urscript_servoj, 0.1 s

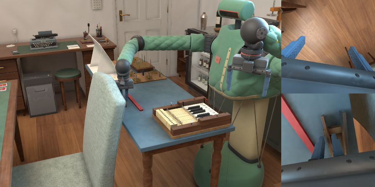R joints 91 26 -92 90 -89 88 -17, 829 -2 855, 0 0 -100, 99 -14 0, 19. L joints 149 82 -122 91 97 -116 48, 598 752 1165, 0 0 -100, -64 77 0, 110. Torso joints 524. Camera 1269 1499 1557, -31 -86 -39, -94 35 -2
servoj([1.5941, 0.4451, -1.6076, 1.5778, -1.5565, 1.5369, -0.3017]) # right
rq_move(212) # right
servoj([2.6014, 1.4356, -2.1255, 1.5862, 1.7002, -2.0250, 0.8399]) # left
rq_move(0) # left
set_torso([0.524])

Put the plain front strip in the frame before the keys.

servoj([1.6004, 0.4430, -1.6162, 1.5761, -1.5502, 1.5323, -0.3017]) # right
rq_move(255) # right
